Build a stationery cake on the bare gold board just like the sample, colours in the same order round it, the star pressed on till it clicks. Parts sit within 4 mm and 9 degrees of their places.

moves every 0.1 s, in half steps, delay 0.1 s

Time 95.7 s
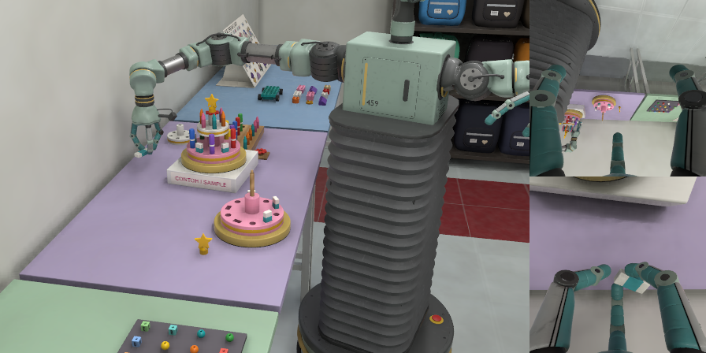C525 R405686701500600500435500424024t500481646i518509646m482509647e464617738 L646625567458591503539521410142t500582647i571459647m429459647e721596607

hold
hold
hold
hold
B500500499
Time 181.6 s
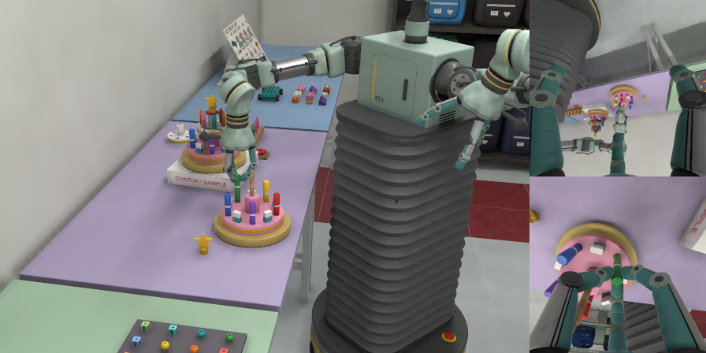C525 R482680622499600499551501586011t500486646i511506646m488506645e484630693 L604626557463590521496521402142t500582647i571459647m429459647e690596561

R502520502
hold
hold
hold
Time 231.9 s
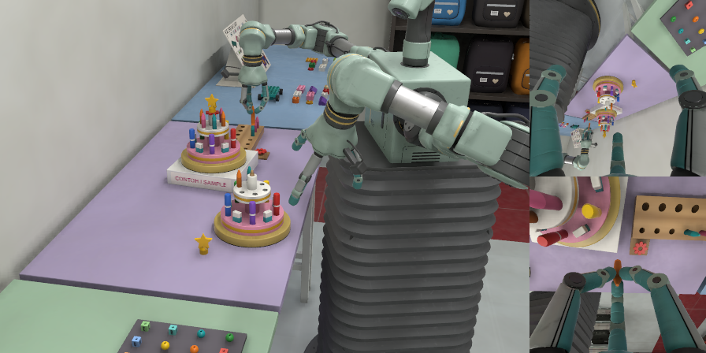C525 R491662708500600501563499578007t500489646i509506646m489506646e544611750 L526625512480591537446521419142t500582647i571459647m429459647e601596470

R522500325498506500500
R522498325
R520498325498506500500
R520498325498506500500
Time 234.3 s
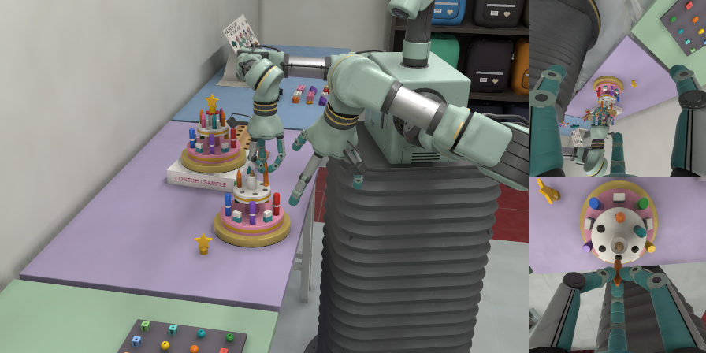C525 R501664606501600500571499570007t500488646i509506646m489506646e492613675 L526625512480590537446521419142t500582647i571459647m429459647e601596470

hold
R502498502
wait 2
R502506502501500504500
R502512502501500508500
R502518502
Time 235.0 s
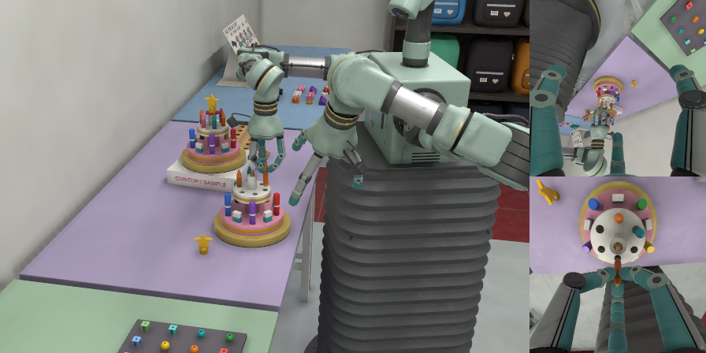C525 R501664606499600500571500570007t500488646i509506646m489506646e492613675 L526625512480590537446521419142t500582647i571459647m429459647e601596470

R502520502
R502522502i486489490m515492491
R502522502
R502522502
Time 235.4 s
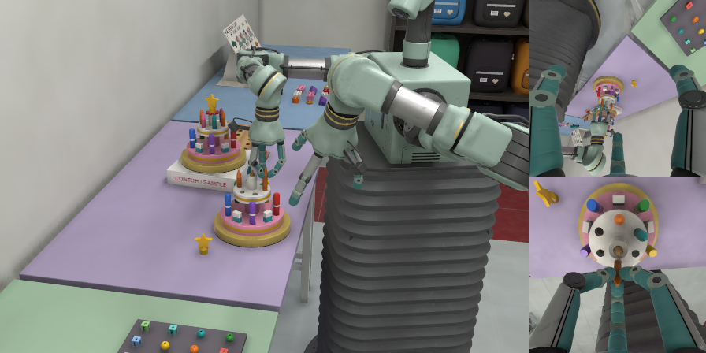C525 R501668606498600500571502570007t500488646i509505646m489506646e492615675 L526625512480590537446521419142t500582647i571459647m429459647e601596470

R502522502
hold
hold
hold
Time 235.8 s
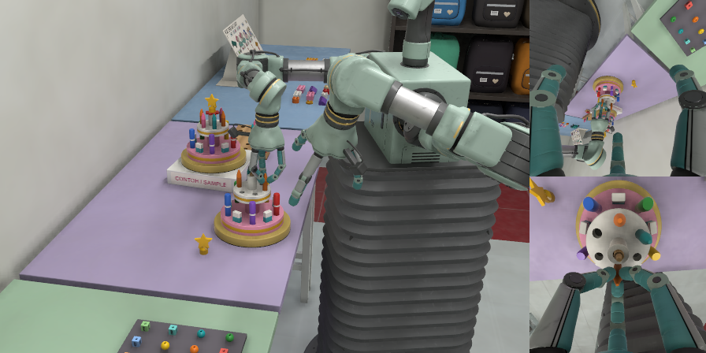C525 R501671606498600500571502570007t500488646i509505646m489506646e492617675 L526625512480590537446521419142t500582647i571459647m429459647e601596470

R504498503
hold
hold
Rt500506497i493494496m508496496
Rt500500501i499500500m501500500
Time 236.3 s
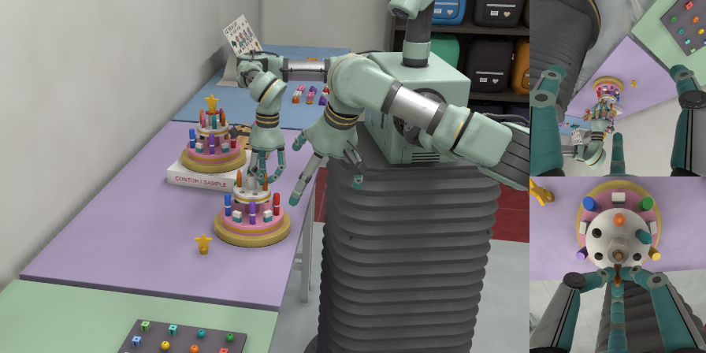C525 R501671606497600500571502570009t500487646i510506647m489506646e492617675 L526625512480590537446521419142t500582647i571459647m429459647e601596470

Rt500499500i501501500m499501500
Rt500498500i502501500m498501500
Rt500497499i503501499m497502499
Rt500496500i503502500m497502500
Rt500497500i504502500m498501500
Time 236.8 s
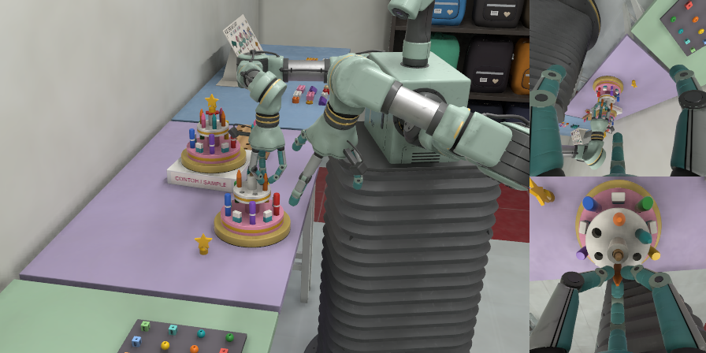C525 R501672606498600500571502570015t500484646i513507646m486508645e492618675 L526625512480590537446521419142t500582647i571459647m429459647e601596470

R502498502t500498500m498501500
R502488502i502501500m499501501
R502472502t500499500m499501501
R501454504t500497500i503502500m497502500
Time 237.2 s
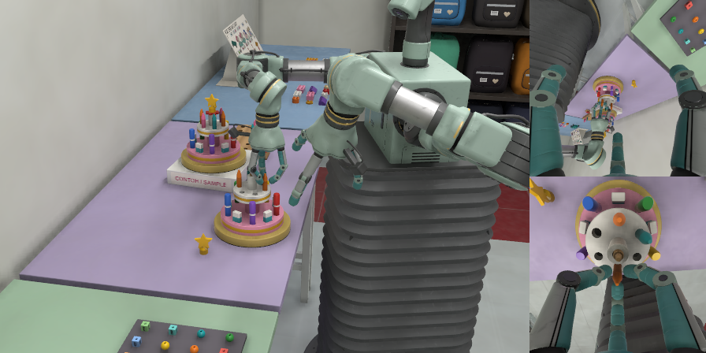C525 R501670606498600500571502570020t500482646i516509646m484509646e492617675 L526625512480590537446521419142t500582647i571459647m429459647e601596470

R501444508500502500500m498501500
R499450530500506500500
R496466562500514500500
R494486602500524500500
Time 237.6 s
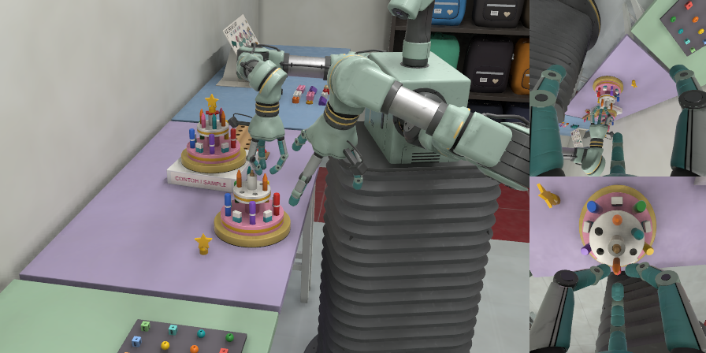C525 R501662610497600500573502568025t500479646i518511646m482510646e492611679 L526625512480590538446521419142t500582647i571459647m429459647e601596470

R490496638500532500500
R488504662500538500500e546516655
R489508672500540500500e563522666
R488514674500542498500
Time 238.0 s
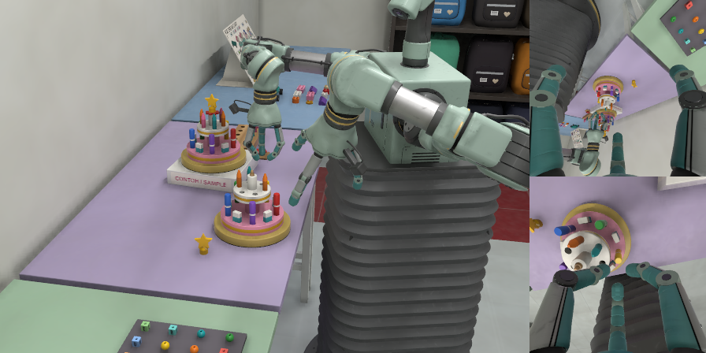C525 R498663635497600500585502552026t500479646i519511646m482510646e499613704 L526625512480590537446521419142t500582647i571459647m429459647e601596470

R488518674500542498500
R488524674500542498500
R488528674500540500500
R490534675500540500500
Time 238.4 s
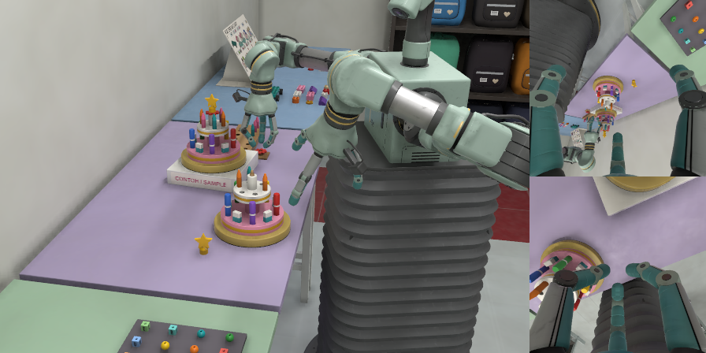C525 R496667664499600500596501530026t500479646i519511646m482510646e517616730 L526625512480590538446521419142t500582647i571459647m429459647e601596470

R488538674500540500500
R488542676502542500500
R486544676502542500500
R488544674502542500500
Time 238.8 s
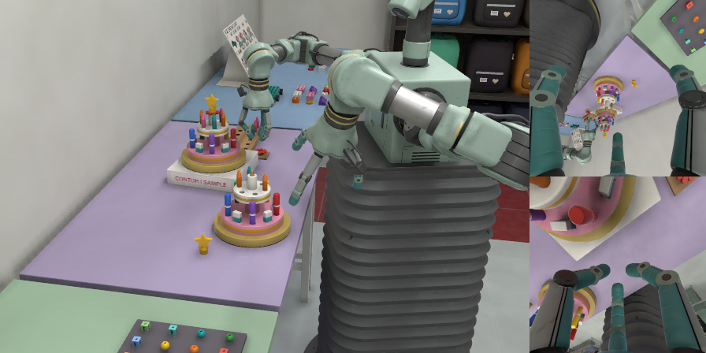C525 R494673689499600500600501509026t500479646i519511646m482510646e539619747 L526625512480590537446521419142t500582647i571459647m429459647e601596470

R488544674500540500500
R488542674500540500500
R488538674500540500500
R488532674500542500500
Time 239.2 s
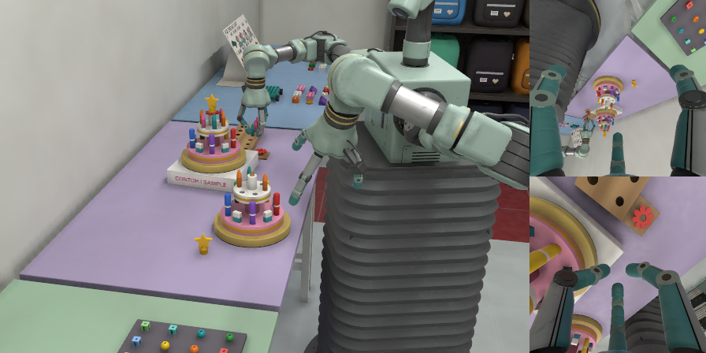C525 R492681719500600500599500485026t500479646i519511646m482510646e554620754 L526625512480590537446521419142t500582647i571459647m429459647e601596470

R488528674500542500500
R489524670502540500500
R488518662502538500500
R490512638502532500500
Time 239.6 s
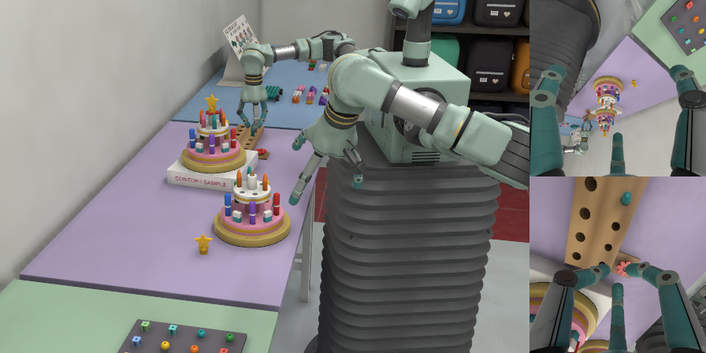C525 R490686748500600500593500462026t500479646i519511646m482510646e559620755 L526625512480590537446521419142t500582647i571459647m429459647e601596470

R492506602502524502500
R496504562502516502500
R499500530
hold
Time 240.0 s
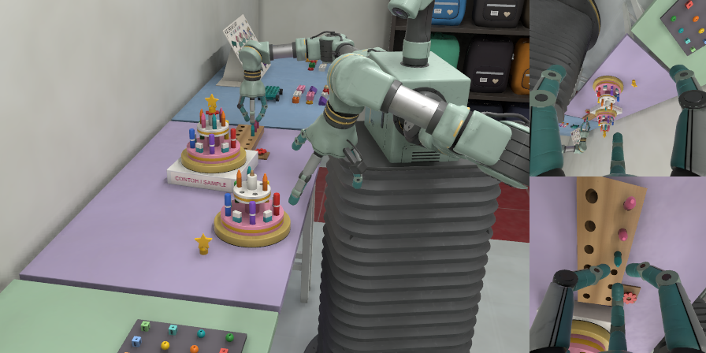C525 R488688765500600500586500450026t500479646i519511646m482510646e558620755 L526625513480591537446521419142t500582647i571459647m429459647e601596470

hold
hold
hold
hold
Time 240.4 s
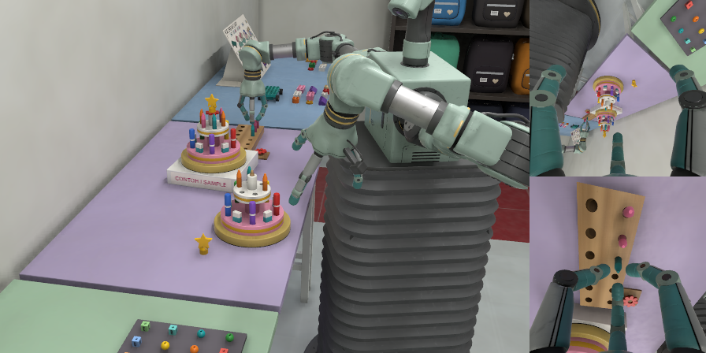C525 R488688766500600500586501449026t500479646i519511646m482510646e558620755 L526625512480591537446521419142t500582647i571459647m429459647e601596470

R501498496
hold
hold
R502496498
R502496498
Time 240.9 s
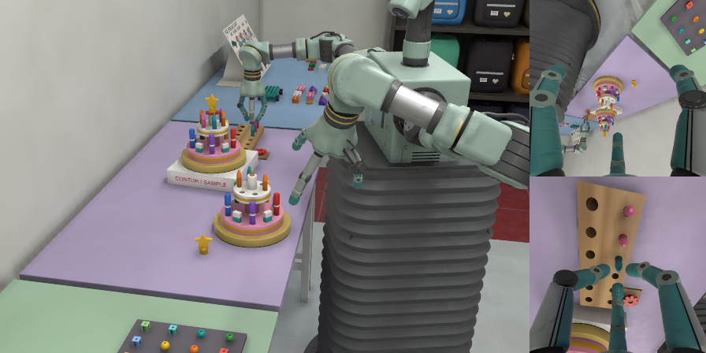C525 R488687765500600500586501449026t500479646i519511646m482510646e558620755 L526625512480591537446521419142t500582647i571459647m429459647e601596470

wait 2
R504510501
R506524501498500498500
R506534501
R502534498
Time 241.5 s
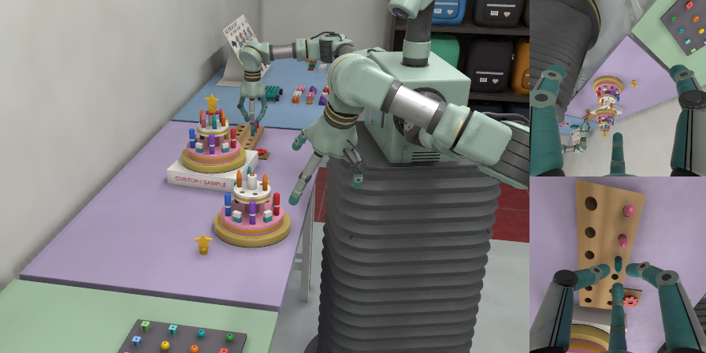C525 R488690765500600500586500449026t500479646i519511646m482510646e557621755 L526625512480591537446521419142t500582647i571459647m429459647e601596470

R502528498
R502522498
R502512500
hold
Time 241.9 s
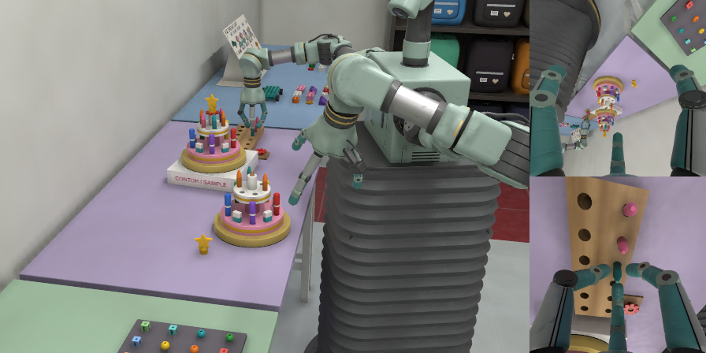C525 R489695765501600500586499449026t500479646i519511646m482510646e556622754 L526625512480591537446521419142t500582647i571459647m429459647e601596470

hold
Rt500503500i497498500m503498500
Rt500504500i496498500m504498500
Ri496498500m504498500
Rt500504500i496498500m504498500
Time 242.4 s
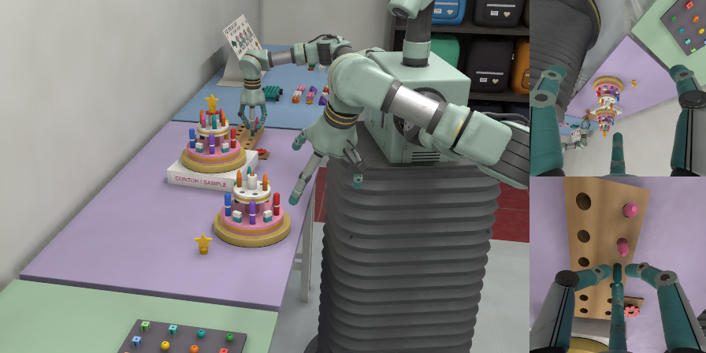C525 R488696765501600500586499449018t500483646i515509646m486508646e556622754 L526625512480591537446521419142t500582647i571459647m429459647e601596470

Rt500504500i496498500m504498500
Rt500504500i496498500m504498500
Rt500504500i496497500m504498500
Rt500502500i496497500m502499500
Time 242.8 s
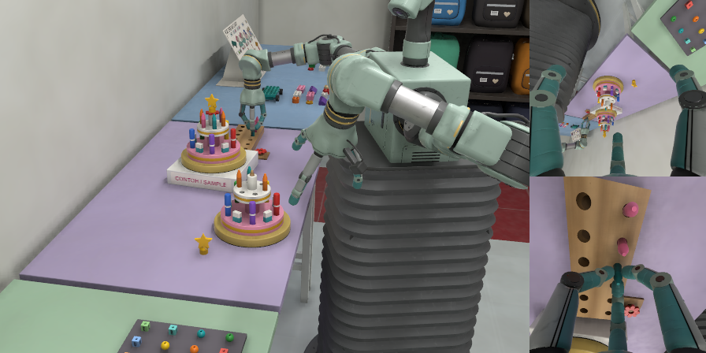C525 R488696765501600500586499449011t500487646i512507647m489507647e556622754 L526625512480591537446521419142t500582647i571459647m429459647e601596470

Rt500504498i494496496m506496496
Rt500509495i488493492m513492492
Rt500513492i483490488m518490488
Rm517491489
